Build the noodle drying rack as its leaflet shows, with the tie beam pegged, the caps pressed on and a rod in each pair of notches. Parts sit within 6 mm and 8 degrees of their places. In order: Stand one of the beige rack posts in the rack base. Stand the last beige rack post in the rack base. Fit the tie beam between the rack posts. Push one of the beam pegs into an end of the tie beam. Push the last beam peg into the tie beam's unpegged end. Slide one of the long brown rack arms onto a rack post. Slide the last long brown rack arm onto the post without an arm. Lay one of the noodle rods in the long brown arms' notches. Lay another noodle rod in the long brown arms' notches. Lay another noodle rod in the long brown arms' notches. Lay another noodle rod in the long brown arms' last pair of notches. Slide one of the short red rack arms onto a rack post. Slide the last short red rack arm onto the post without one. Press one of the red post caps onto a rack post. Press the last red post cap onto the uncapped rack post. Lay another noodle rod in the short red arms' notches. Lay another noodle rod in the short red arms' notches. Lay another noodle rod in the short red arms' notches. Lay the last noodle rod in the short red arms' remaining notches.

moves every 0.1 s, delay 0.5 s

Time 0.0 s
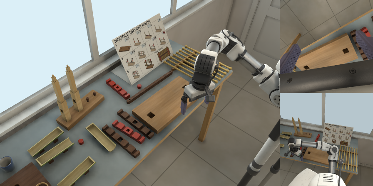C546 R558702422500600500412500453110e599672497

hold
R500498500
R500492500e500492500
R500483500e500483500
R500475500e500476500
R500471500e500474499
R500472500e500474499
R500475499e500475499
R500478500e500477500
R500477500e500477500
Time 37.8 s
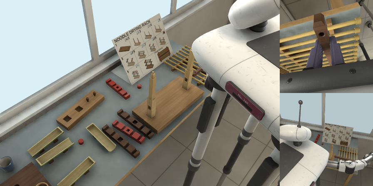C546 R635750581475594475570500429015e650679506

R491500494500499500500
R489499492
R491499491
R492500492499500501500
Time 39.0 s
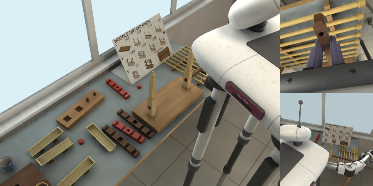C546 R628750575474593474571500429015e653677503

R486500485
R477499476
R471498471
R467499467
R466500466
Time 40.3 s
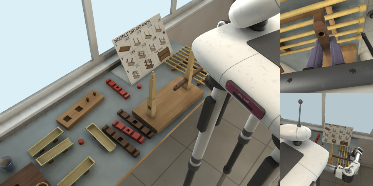C546 R603750550475593475570500429015e662669490

R468500471
R472499473
R479500480e499501503
R486500486e499502503
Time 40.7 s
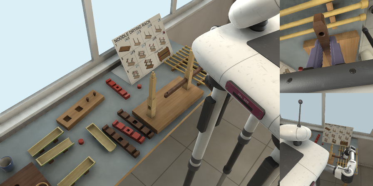C546 R589750537475594476570500429015e662666488

R490500490
R492500491
hold
hold
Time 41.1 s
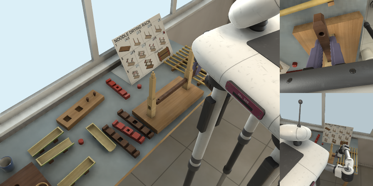C546 R578750526475594476570500429015e660663489

R500499500
hold
hold
hold
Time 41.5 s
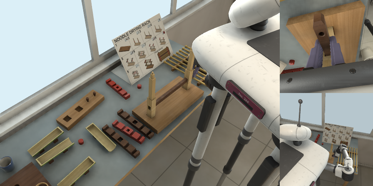C546 R575750523475594475570500429015e660663490

hold
R500500500499500501514
R500500500499500500510
hold
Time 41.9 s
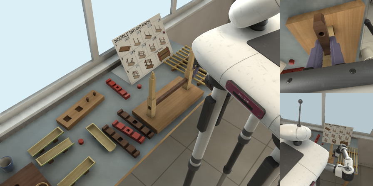C546 R575750523475594475570500429015e660663490

R500500500500500500500
hold
R505501504
R512501510
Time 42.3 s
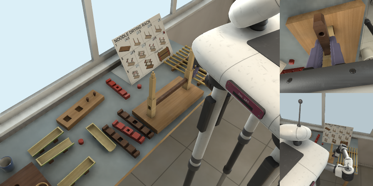C546 R575750523475593475570500429017e660663490

R521501519
R527501526
R527501526
R522501521
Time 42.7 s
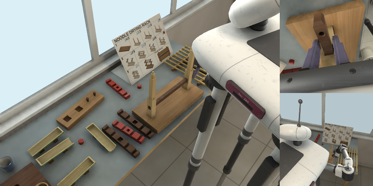C546 R576750523475593475570500429025e660664490

R514501513
R506500506500500500500
hold
R500500500500500500475
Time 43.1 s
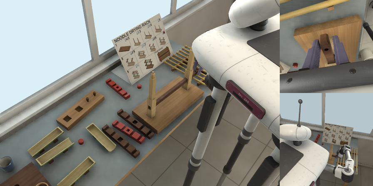C546 R585750532475593475570500429025e662665488

hold
hold
hold
hold
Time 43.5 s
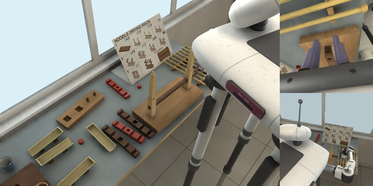C546 R589751536474593475570500429025e662666488

hold
hold
hold
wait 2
R495500497
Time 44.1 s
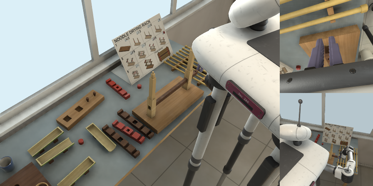C546 R589751536474593475570500429000e662666488

R490499493
R485500488
R484500485
R483500484
R485500486
R488500490e499501502
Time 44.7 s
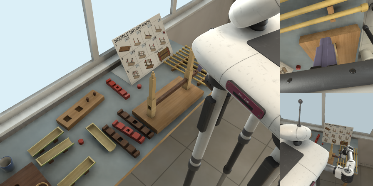C546 R587750534474593475570500429000e662666489

R492500493e500502501
R496499497
hold
hold
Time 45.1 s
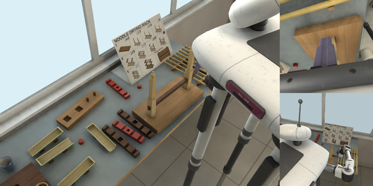C546 R581750529475593475570500429000e661664489

hold
R504494504
R508488508
R507485510
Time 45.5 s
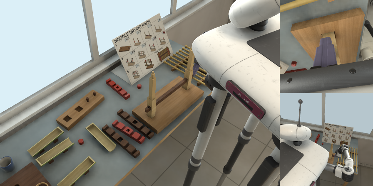C546 R578750527474593475570500429000e661665490

R500485511500499500514
R486483513500499500506
R472480515500499500509
R456476515499498501500
R444474514499498501497
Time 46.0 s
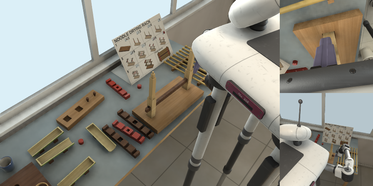C546 R581746529474593475570500429000e661663489

R435474510499498501500
R432477505499498501504
R430480500499497501500
R429483496499497502503e452498534
